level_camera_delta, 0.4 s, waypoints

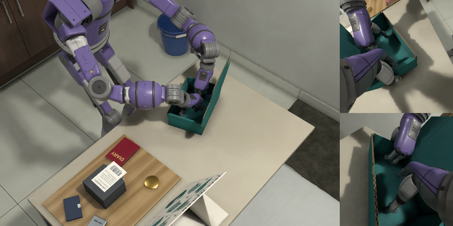R 65 1433 1159, 2 100 0, 85 -2 53, 71, tips 15 -13 122, 16 101 125, 6 43 74, -10 40 66. L 109 1423 1282, 12 95 30, 37 -32 87, 6, tips 16 -36 122, 22 -56 123, 6 -57 122, -10 -42 61. Base. Camera 2246, -2 78 63, 100 3 0

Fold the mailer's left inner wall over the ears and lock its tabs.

R496518501500499502485t501508502i502487503m500501500r500500500 L502498502477499510494t502476489i500503499m499504498r500498498 B500500500
